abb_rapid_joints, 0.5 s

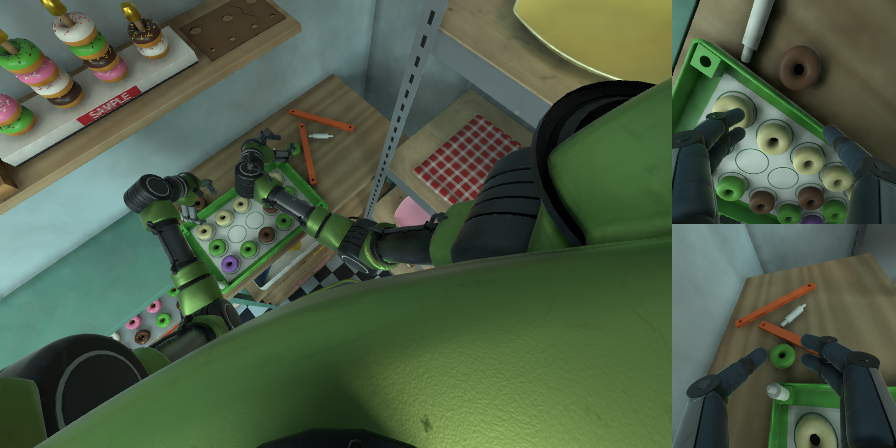R joints -36 16 76 -64 -54 -167, 638 -59 122, 45 -69 -57, -88 -45 -15, 36, tips 0 -27 145, 12 26 147, -12 26 147. L joints 9 6 98 29 -76 133, 549 240 64, 0 0 -100, 79 -61 0, 85, tips 0 52 145, 12 -50 147, -12 -51 147. Torso joints 690. Base. Camera 83 -19 848, 31 -12 -94, -37 -93 0
T_ROB_R: MoveAbsJ [-35.8,16.1,76.3,-63.5,-54.2,-167.4], vmax, fine, tool0;
T_ROB_R: g_MoveTo 35.6;
T_ROB_R: Set_thumb [0.0,-26.6,145.0];
T_ROB_R: Set_index [11.5,26.5,147.0];
T_ROB_R: Set_middle [-11.5,25.7,146.5];
T_ROB_L: MoveAbsJ [8.7,5.6,98.3,28.9,-75.7,133.4], vmax, fine, tool0;
T_ROB_L: g_MoveTo 85.3;
T_ROB_L: Set_thumb [0.0,51.9,145.3];
T_ROB_L: Set_index [11.5,-50.5,146.8];
T_ROB_L: Set_middle [-11.5,-50.6,146.7];
Set_torso [690.4];
Set_base [0.0,0.0,0.0];

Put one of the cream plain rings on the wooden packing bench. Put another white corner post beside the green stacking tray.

T_ROB_R: MoveAbsJ [-42.4,12.6,71.9,-81.7,-46.6,-169.1], vmax, fine, tool0;
T_ROB_R: g_MoveTo 35.9;
T_ROB_R: Set_index [11.5,26.6,146.9];
T_ROB_R: Set_middle [-11.5,26.6,146.4];
T_ROB_L: MoveAbsJ [5.9,1.5,103.2,24.0,-72.3,142.6], vmax, fine, tool0;
T_ROB_L: g_MoveTo 85.7;
T_ROB_L: Set_thumb [0.0,51.5,145.1];
T_ROB_L: Set_index [11.5,-50.3,146.6];
T_ROB_L: Set_middle [-11.5,-50.4,146.5];
Set_base [0.1,-0.2,0.0];
